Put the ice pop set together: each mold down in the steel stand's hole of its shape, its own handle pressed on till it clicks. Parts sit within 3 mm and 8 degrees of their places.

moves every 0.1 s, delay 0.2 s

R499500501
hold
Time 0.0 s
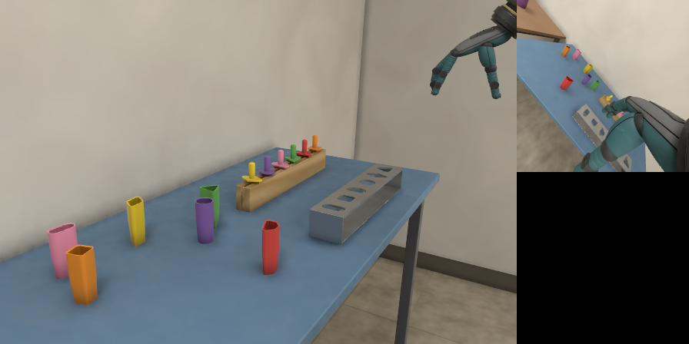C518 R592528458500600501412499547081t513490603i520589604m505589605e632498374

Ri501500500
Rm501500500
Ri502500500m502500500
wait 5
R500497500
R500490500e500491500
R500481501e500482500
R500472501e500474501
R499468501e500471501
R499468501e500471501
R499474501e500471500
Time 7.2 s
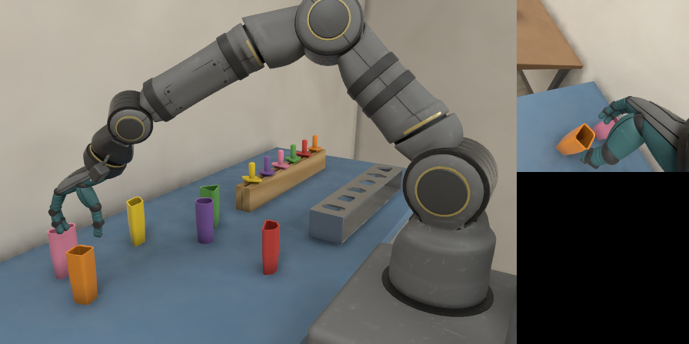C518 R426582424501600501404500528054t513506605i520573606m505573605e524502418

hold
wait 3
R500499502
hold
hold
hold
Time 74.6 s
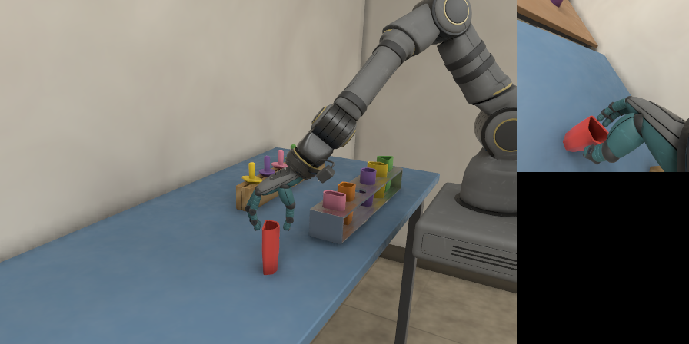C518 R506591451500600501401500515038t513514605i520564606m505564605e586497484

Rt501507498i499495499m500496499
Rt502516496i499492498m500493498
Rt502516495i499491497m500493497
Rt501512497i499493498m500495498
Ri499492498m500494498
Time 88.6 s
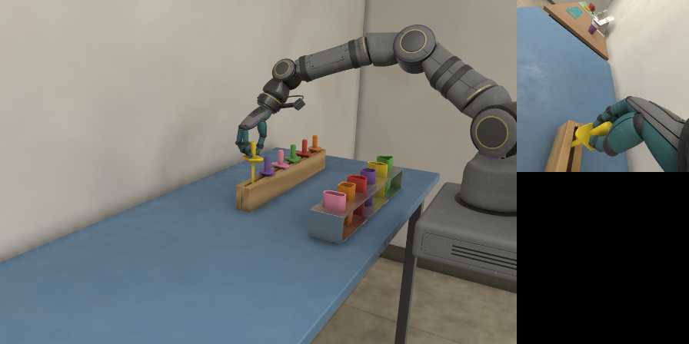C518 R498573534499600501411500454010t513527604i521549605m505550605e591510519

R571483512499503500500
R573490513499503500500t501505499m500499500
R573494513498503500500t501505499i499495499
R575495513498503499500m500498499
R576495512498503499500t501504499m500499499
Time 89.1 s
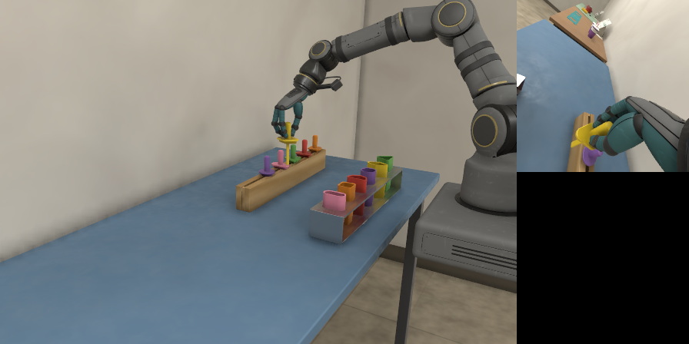C518 R521565538498600500410498457010t513527604i521549606m505550605e607498516

R577495513498503499500t501503500i499497499
R577495513t501502500
R577495514498503500500t501502500i499498499m500500501
R576495514499503500500t501502499
R574495514499503500500
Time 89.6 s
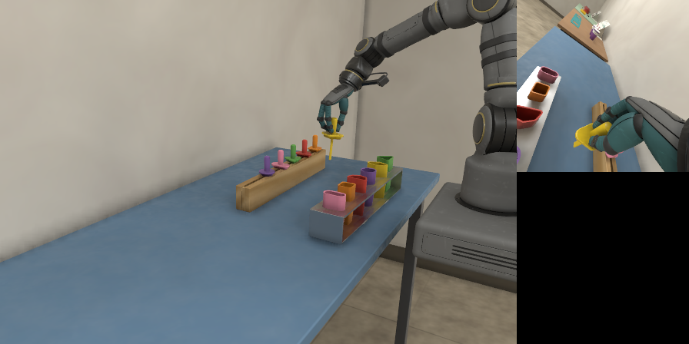C518 R550563543498600498408498461010t513526605i520548606m505550604e621489504

R566500512499503499500t500501500
R553508509m500501500
R536512506
R520510503499501500500i500499500
hold
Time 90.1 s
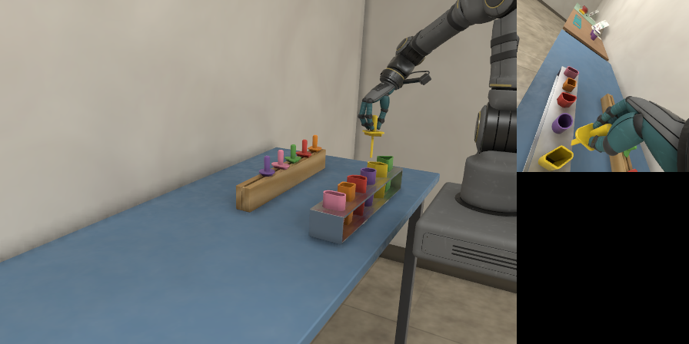C518 R576563548498600497406497465012t513525605i520548606m505550605e625486495

hold
hold
hold
hold
hold
R499500501
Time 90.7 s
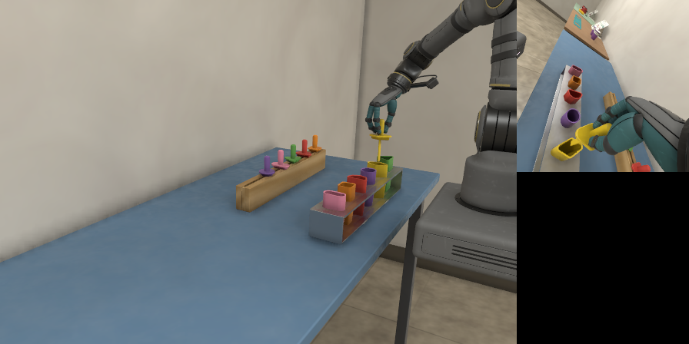C518 R580565548498600497406497465012t513526605i520549606m505551605e626486495

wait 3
R499502500503496500500
R499503500506493501500
R499505500506493501500
R500507500
R500512500
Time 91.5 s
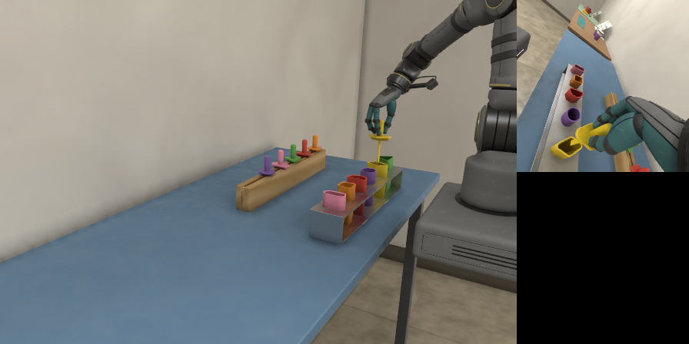C518 R580566548497600500408498461012t513526605i520549606m505551605e626486495

R500518500501499500500
R500526500
R500530500
R500531500
R499528500
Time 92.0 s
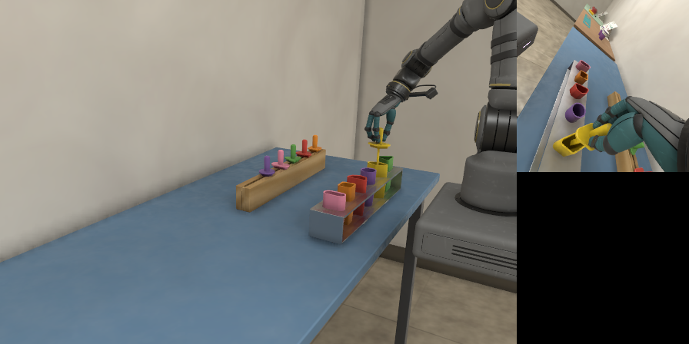C518 R580572548497600502409498459012t513526605i520549606m505551605e626487497

R499523500
R499518500
R500515501
R500513501
R500513501
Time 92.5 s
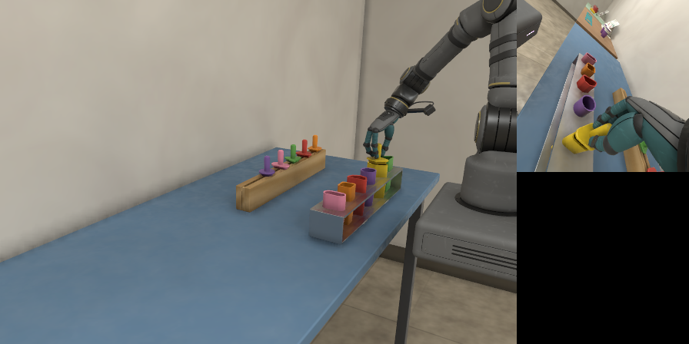C518 R579583548497600503409498459012t513526605i520549606m505551605e629489504

R499513500
R499511501
hold
R499506501
R500501501
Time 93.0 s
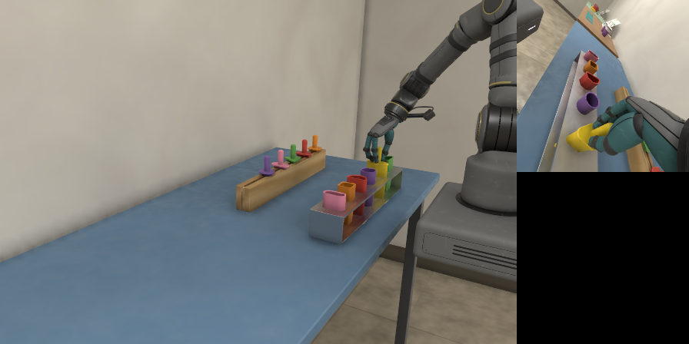C518 R580585548497600503409498459012t513525605i520548606m505551605e629490506

R500496501
R500491501
hold
R499493500
hold
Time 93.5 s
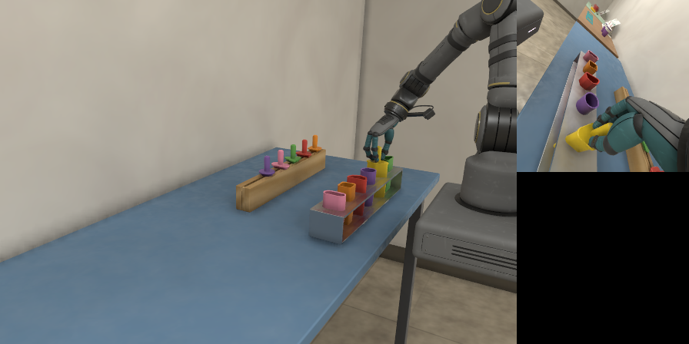C518 R580584548497600503409498459012t513526605i520549606m505551605e629490505

hold
hold
hold
hold
R501504501500500501500
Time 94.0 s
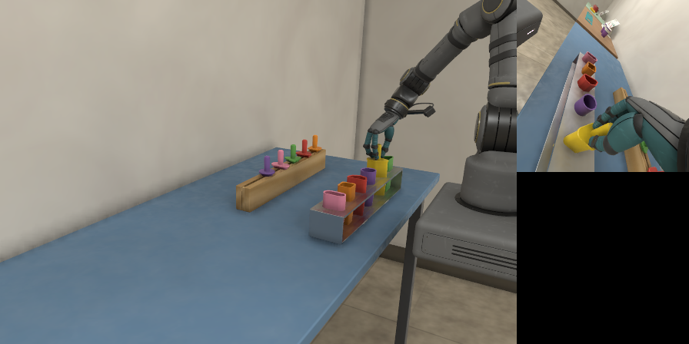C518 R580583548497600503409498459012t513526605i520549606m505551605e629489504

R501508500501499502500
Rt500501500i500499500
R500503500t500499500i500501500
R500498501t500498500i500502500m500502500
R500496501t500497500i500503500m500503500
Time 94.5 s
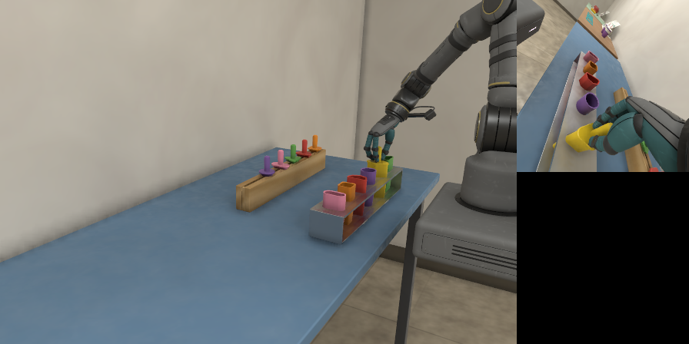C518 R580585548495600503409497458012t513526605i520549606m505551605e629490505

R500496500t500497500i500503500m500504500
Rt500494500i500509500m500507500
Rt500496500
hold
hold
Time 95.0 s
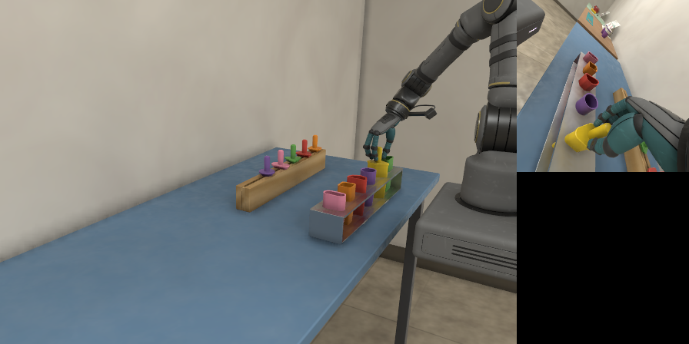C518 R580583548495600504409497458023t512521605i520555606m505557605e629489504

Rt500500499i500501499
R499493501
R500481502
R494470505500501500500t500498500i500502500m500501500
R485464509500504500500
R472468516500507500500m500501500
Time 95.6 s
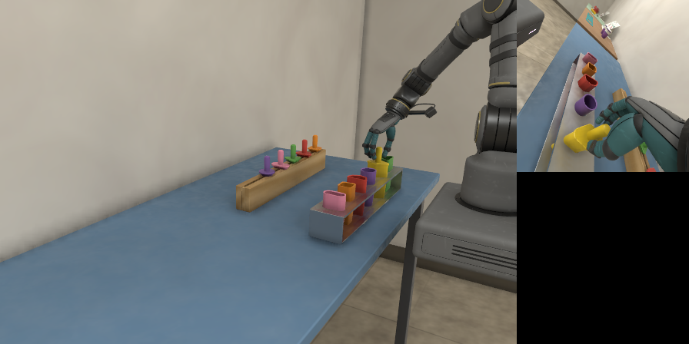C518 R580582548495600503409497458027t512520604i520559605m505559605e629489503

R460479524499510499500m500501500e499506515
R450490531499513499500
R442498534499514499500
R438502535499515500500
R437504535499515500500
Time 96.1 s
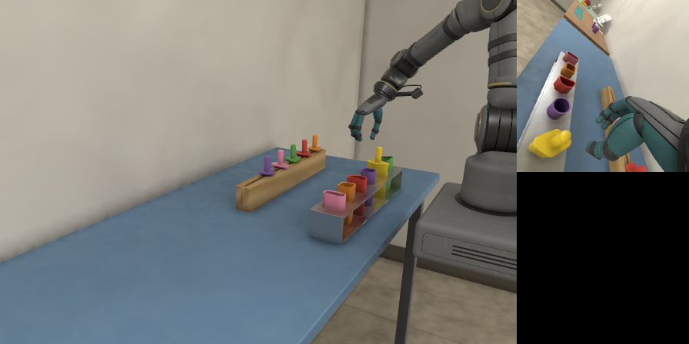C518 R570571555497600503406498466030t512518604i520561605m505561605e627489504

R439505536499515500500
R439506536500515500500
R440507536500515499500
R440508535500515499500
R447509531500513500500
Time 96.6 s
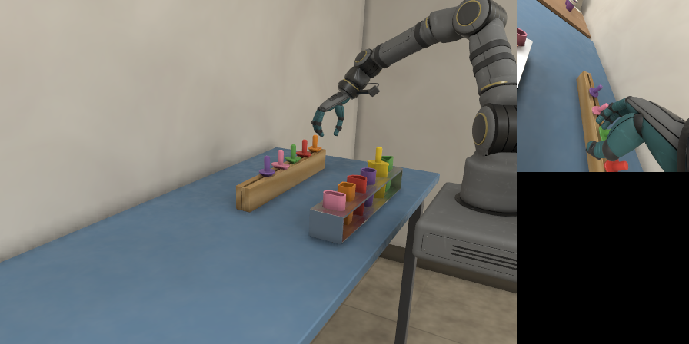C518 R546572569498600502401498485031t512518604i520561605m505561605e619498519

R457511525500511500500
R471511517500508500500
R484508510
hold
hold
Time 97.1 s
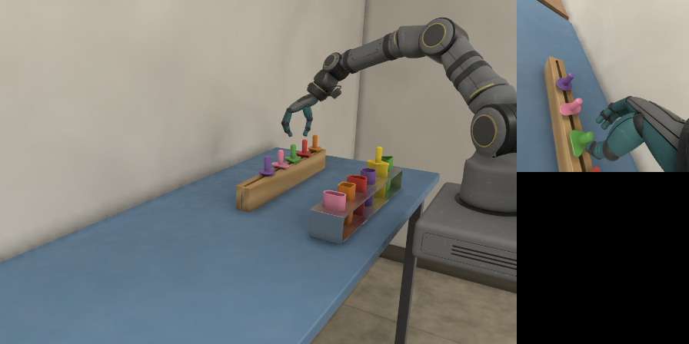C518 R527576580500600500400500502031t512518604i520561605m505561605e605509527

hold
hold
R499506501
R499512501
R499521501
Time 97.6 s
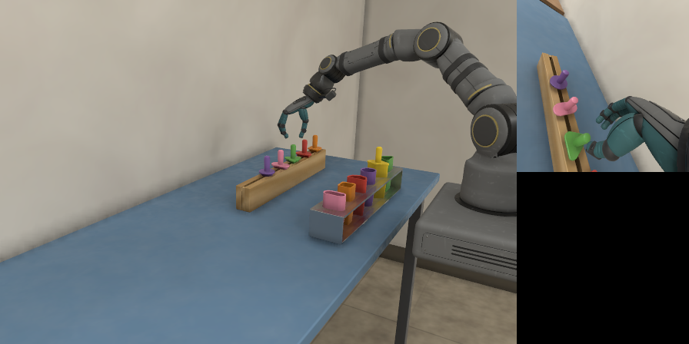C518 R525577581500600501400499504031t512518604i520561605m505561605e604511528

R499526500
R500529500
R500529500t500503500i500498500m500497500
R501525500t500505500i500492500m500495500
R501519500i500490500m500495500
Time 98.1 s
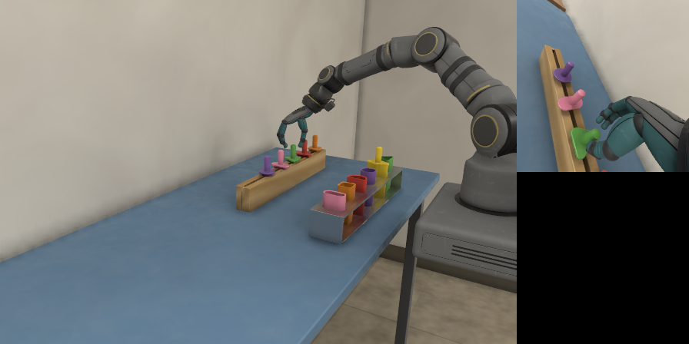C518 R525585581500600501400500504031t512518604i520561605m505561605e603514529

R500512500t500505500i500495500m500495500
R500506501t500504500i500496500m500495500
Rt500504500m500495500
Rt500504500
Rt501506498i499497499m500497498
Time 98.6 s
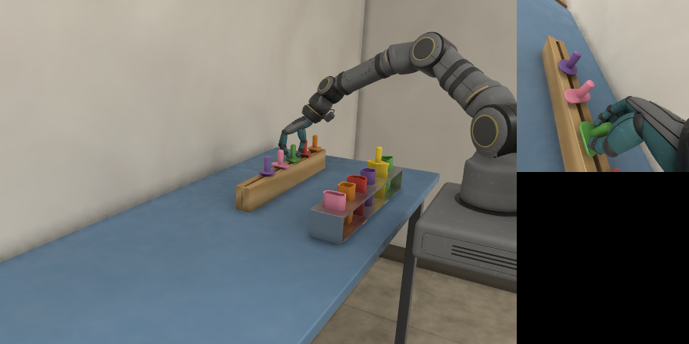C518 R525592581500600501400500504016t513524604i520552605m505553605e603516531

Rt501513496i499493498m500494497
Rt501510497i499494498m500495498
Ri499493498
hold
Rt501506498i499495498m500498499
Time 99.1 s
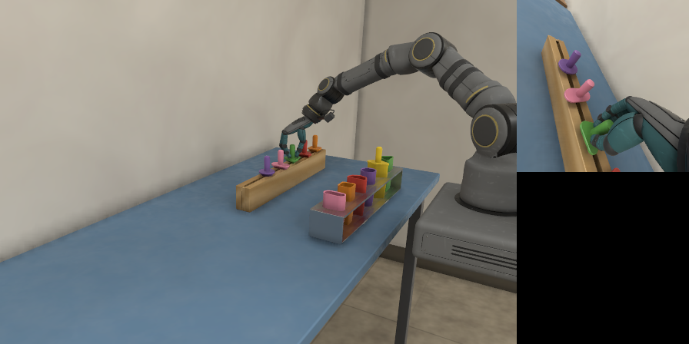C518 R525592582500600501400500504009t513529604i520550605m506549604e603517531

R500499499t501505499i499496499
Rt501504499i499497499m500499500
Rt501504499
Rt501503499i499498499
Rm500500499
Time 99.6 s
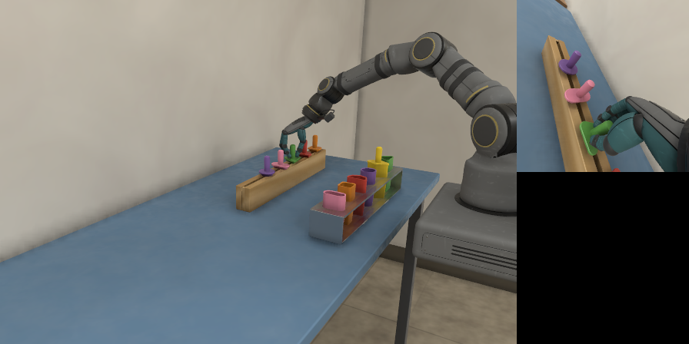C518 R525592581500600501400500504010t513528604i520550605m506549605e603517531

hold
hold
R500487501t500505499i500496499m500498500
R499474501t500507498
R500458501t501508498i499495499m499497499
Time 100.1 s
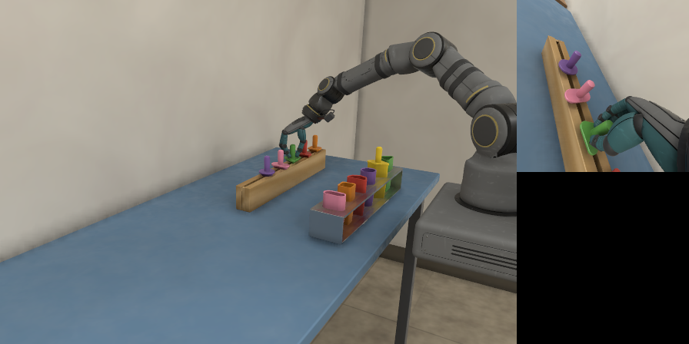C518 R525591581500600501400500504010t513528604i520550605m506550604e603516531

R504449500
R518451496t501506499
R535458491500501501500t501505499m500498500
R552469485t501504499i500496499m500499500
R562476482i500497499
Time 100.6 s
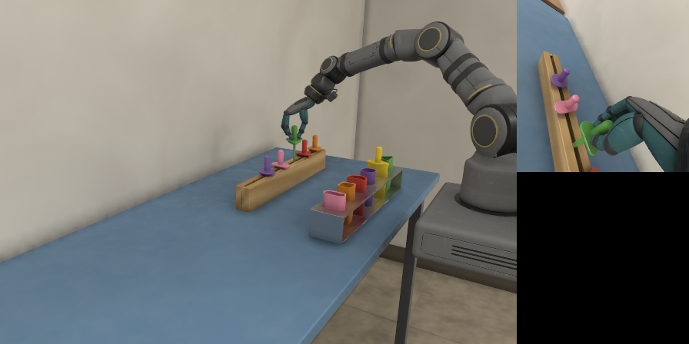C518 R529574581499600501400499504009t512528604i520550605m505549604e606508526

R567482482499501500500t501503499
R567485482499501500500t500502499i499498499
R567487482499501500500t500501500m501500500
R566487481499501500500
R566487481499501500500t501504499
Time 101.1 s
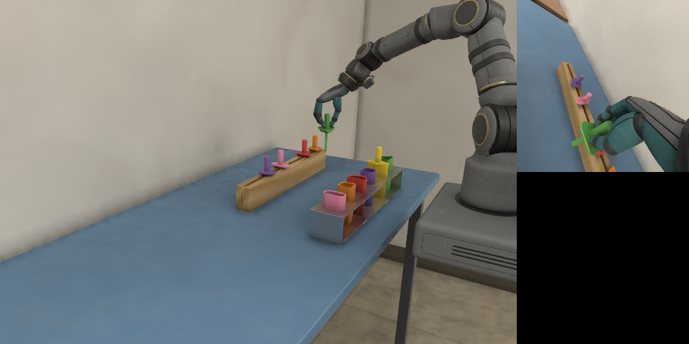C518 R551567575498600501400498506010t512527604i520550605m505549605e619496517

R565488481499501500500
R566492481499501500500t501503499
R564498481499501500500
R553506484t500503499m499499499
R538512489499501501500t500504499i500497499m499498499
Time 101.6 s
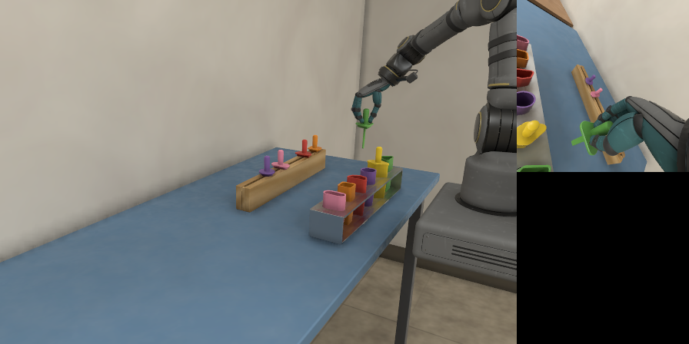C518 R577562567497600501400497508010t513527604i520550605m506550605e626488500

R522512494t500505499
Rt501506498i500496499
Rt501507498i499496499m500498499
hold
R500501500500500499500t501505499
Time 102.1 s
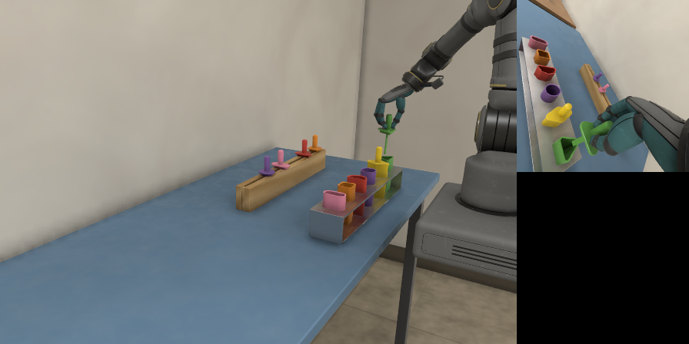C518 R589565564496600501400496509009t512528604i520550605m505549605e627486495

hold
hold
R500502501499501500500
R500505501498501500500t501505499i500497499m500499500
R501512501t501504499
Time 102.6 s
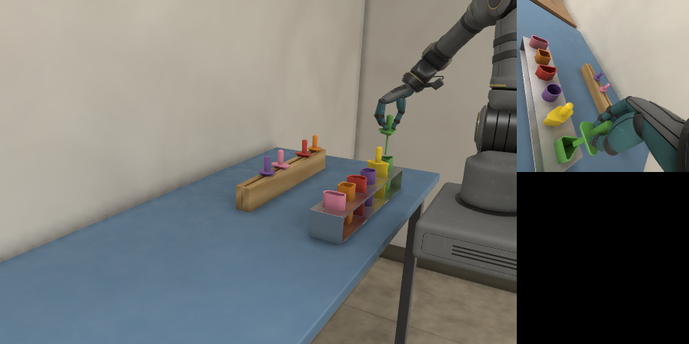C518 R589566563497600500400497509009t512528604i520550605m505549604e627486495

R500520500
R500528500t500503499
R499533499i499498500m500499500
R499532500t500502500
R499529500
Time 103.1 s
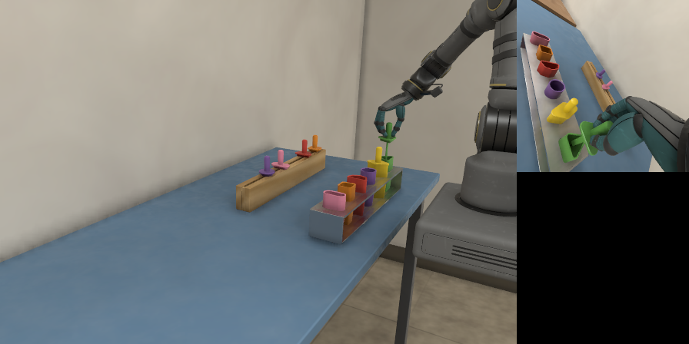C518 R590572563497600499400497509010t512527604i521550605m505549605e628487498

R500523500t501501500m501500500
R500519500i500499500
R500515500
R499514501t500501500
R499512501
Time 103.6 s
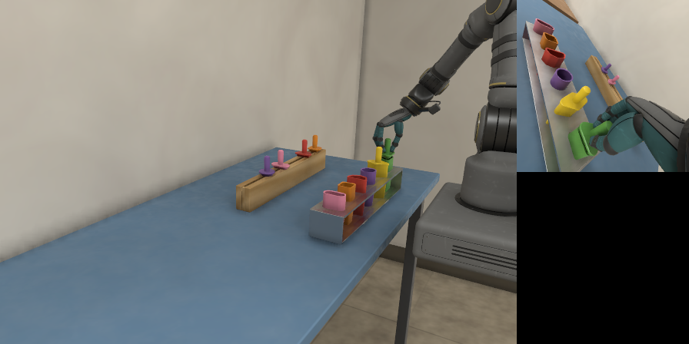C518 R590583563497600499400497510011t512527605i520550606m506550605e630489504

R499511501
hold
hold
R499505501
R499501501m499500500
R500495501
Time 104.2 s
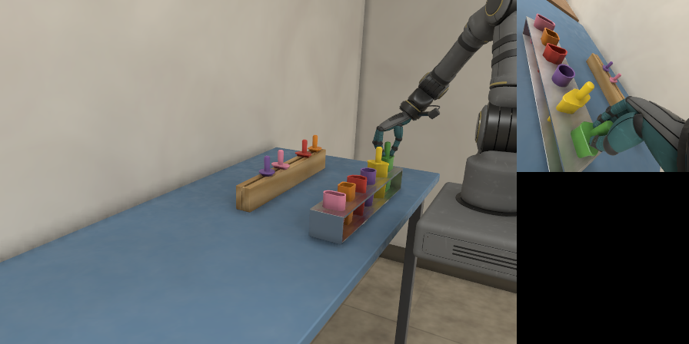C518 R590585564497600499401497510011t512527605i520550606m506550605e631490506

R500490501
R500489501
Rt500501499
R499496500
hold
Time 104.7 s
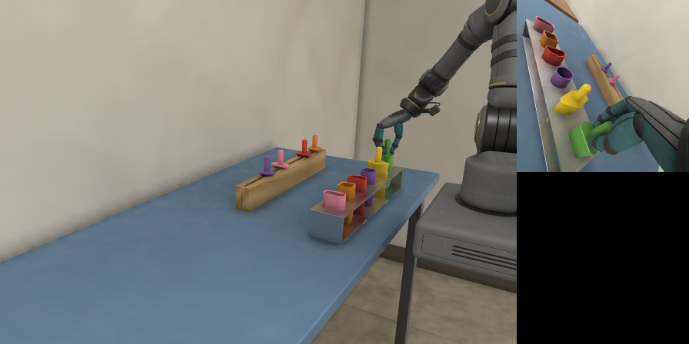C518 R590583564497600499401497510011t512526605i520550606m505550605e631490504

hold
Rt501501500
R499502500t501502500
R499507499500501499500t501503500i499498499m500499500
R499509499t500502500i500499500
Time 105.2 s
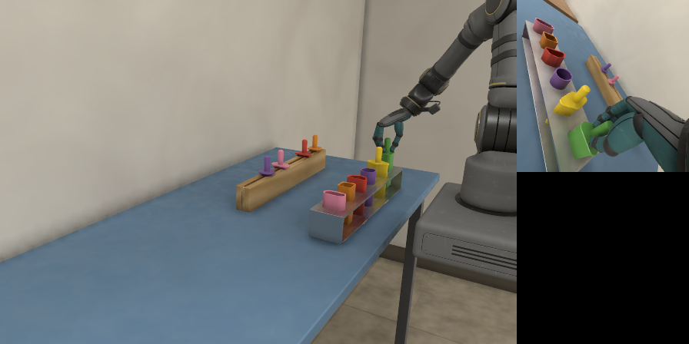C518 R590582564497600499400497510012t512526604i520550606m505550605e630489504

Rt500499500i501500500m500501500
R500502501i500501500
R500497501t500498500i500502500m500502500
R500496501t500497500i499503500m500503500
Rt500496500i500504500m500504500
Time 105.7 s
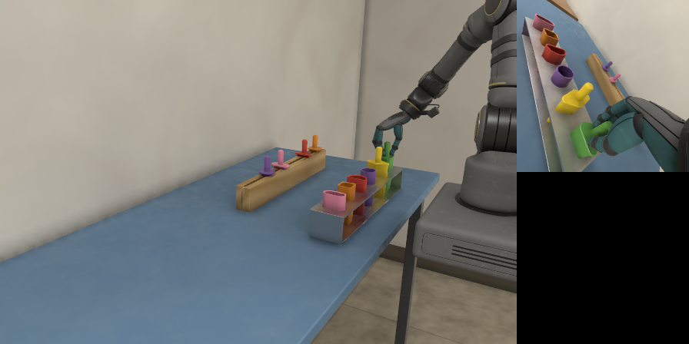C518 R590584563498600499401498510013t512525605i521551606m505550605e631490505

Rt500494500i500508500m500508500
Rt500496500
Ri500504499
hold
R499498500
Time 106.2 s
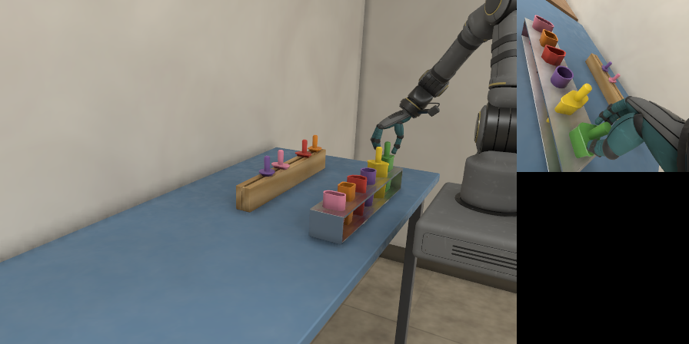C518 R590583564498600499401498510027t512520605i520559605m505559605e630489504

R499487500
R497475502t500498500i500502500m500501500
R491465510500503500500
R482464519500505500500
R471473532500509500500
R462486542500511499500
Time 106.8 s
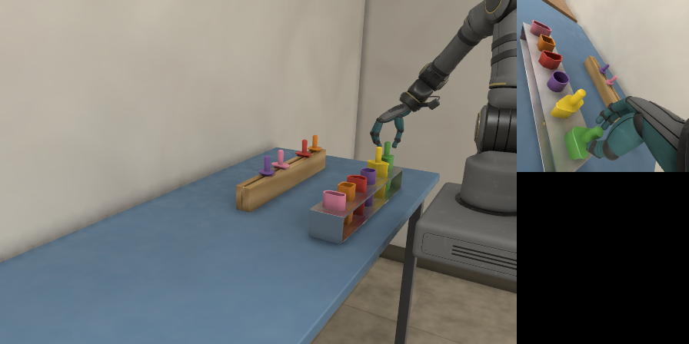C518 R589578564498600499401498511029t512518605i520560605m505560605e629488501

R456496549500513500500
R454501552501514500500
R453503554501514500500
R453504554502514499500
R452504554502514499500
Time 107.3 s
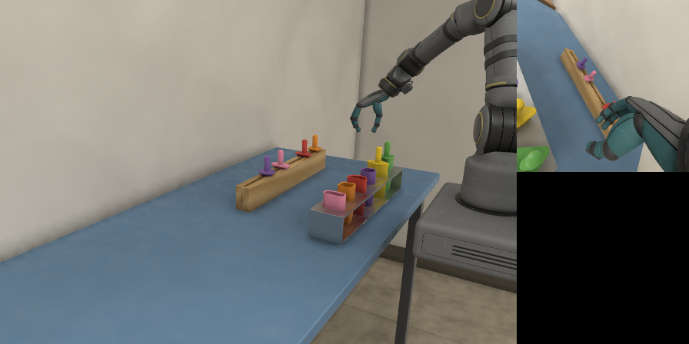C518 R575571580499600499403499525030t512518605i520561605m505560605e626492510

R452505553502515499500
R452506552502515500500
R453508551501514500500
R460510544501512500500
R470512535501509500500
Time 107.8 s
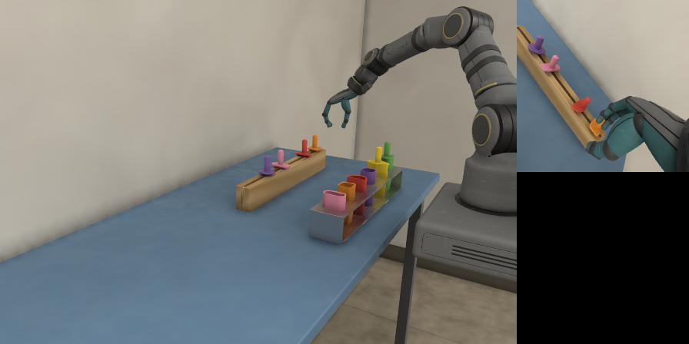C518 R557572600500600500410500543030t512518605i520561605m505560605e616504525

R482510522502506500500
hold
hold
hold
hold
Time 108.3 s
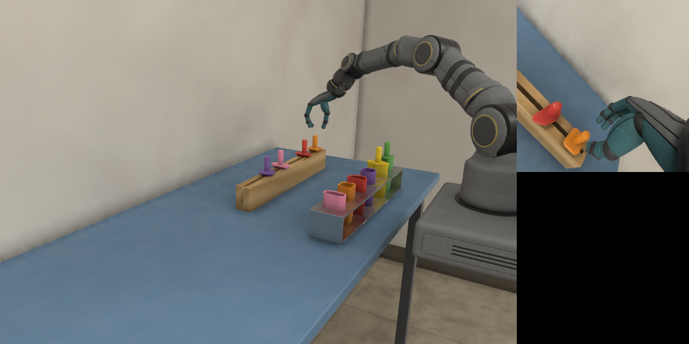C518 R546576613500600501415500553030t512518605i520561605m505560605e605518533

R499505500
R498511500
R498519500
R498525500
R498529500
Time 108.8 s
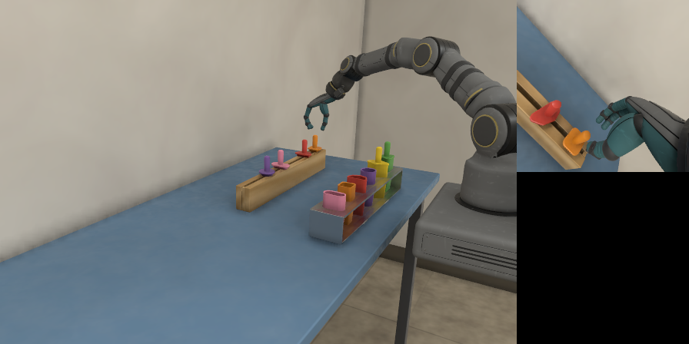C518 R545578614500600501415499553030t512518605i520561605m505560605e605518533

R498530499t501504500i500498500m500497500
R499525500500501500500t501506500i500492500m500495500
R499519499i500490500
R500512499t500505500i500496500m500495500
Rt500504500i500496500m500495500
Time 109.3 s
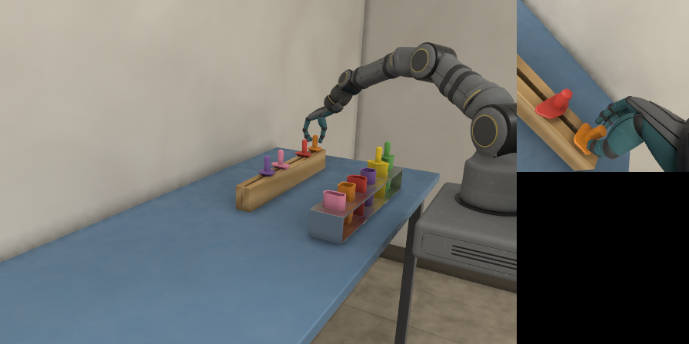C518 R545589614500600501416499554023t513522605i520557605m505557605e604522535

Rt500504500
Rt500503499i499498500m500498499
Rt501512496i499494498m500495497
Rt500502500i500499500m500499500
Rt500505499i500497499m500498500
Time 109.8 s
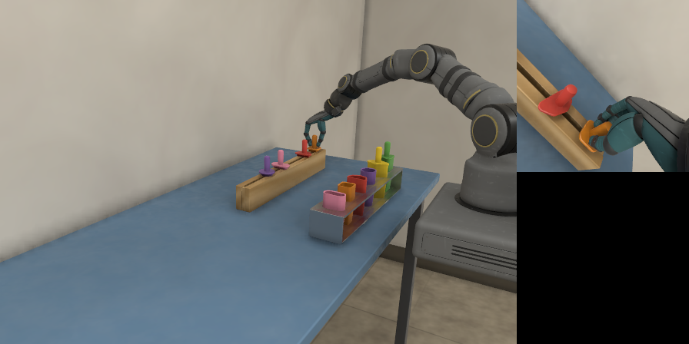C518 R545591613500600501416499554011t513528604i520551605m505551604e604522535

Rt501509498i499494499m500495499
R499492500t501512496i498494498m500494498
R499479501t501507498i499496499m500497499
R499463501t500505498
R499450500t500503499i500497499m500498499
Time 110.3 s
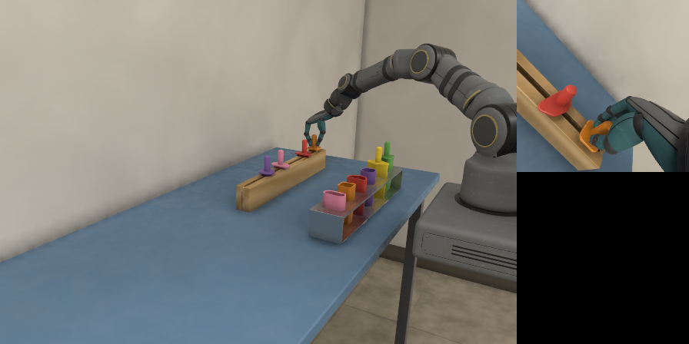C518 R545590613500600501416499554009t513529604i520550605m505550605e604522535

R500447490500504500500t500503499i500498499m500499499
R500451475500511500500
R502462459500518500500m500499500
R505474447500523500500
R506483441500525500500t500505499i499497500m500497500
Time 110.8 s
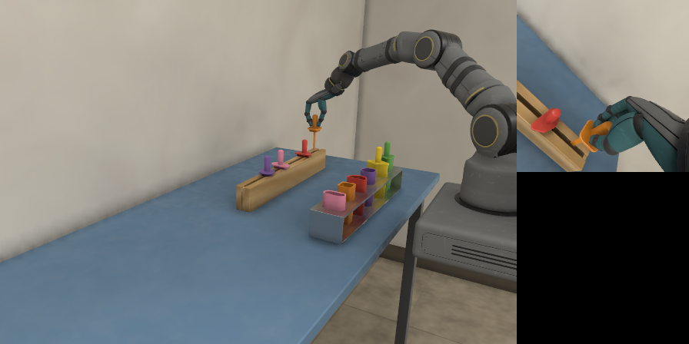C518 R544571608500600502421499561010t513528604i520550605m505550605e605509527

R506488439500526500500t501506498i499496499m500497498
R505491438500526500500
R504492438500525500500t501505499i499497499m500498499
R503493438500525500500t500504499
R502494438500525500500t500506499i499497499
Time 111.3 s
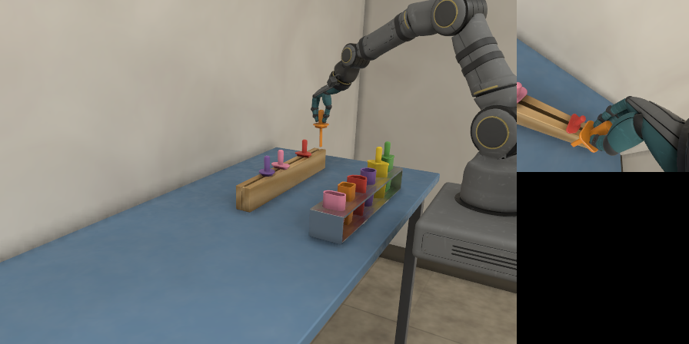C518 R547566585500600502446498584009t513528604i520550605m505550604e605492502

R502495438500525500500
R502496438500526500500t501505499
R503496439500526499500t501504499i500498499
R504495440501526499500t501503499m500499499
R504494441501526499500t500502500i500498500m500499500
